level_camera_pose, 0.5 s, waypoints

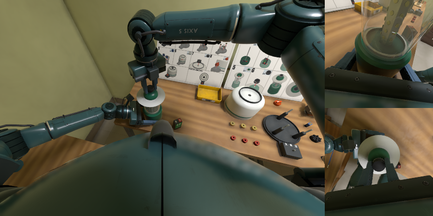R -47 342 333, 0 100 0, 85 0 53, 28. L -43 527 334, 91 38 17, 19 0 -98, 90. Base. Head 0 55. Camera 551, 0 82 57, 100 0 0
R488586333500600500585500553028 L489632334591538517519500402090 B500500500 E500500

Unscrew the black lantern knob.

R488584333500600500557500582000 L489632334591538517518500402080
